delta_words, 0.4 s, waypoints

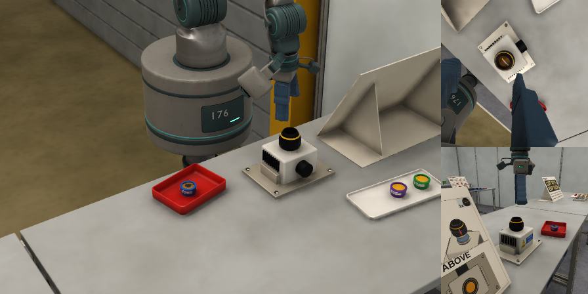R 141 886 1522, 0 100 -1, -34 0 -94, 87. Base. Camera 1082, -1 54 84, 100 1 0

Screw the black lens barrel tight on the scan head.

R left 34 up 31 away 21 tipaway 0 open 3 B500500500
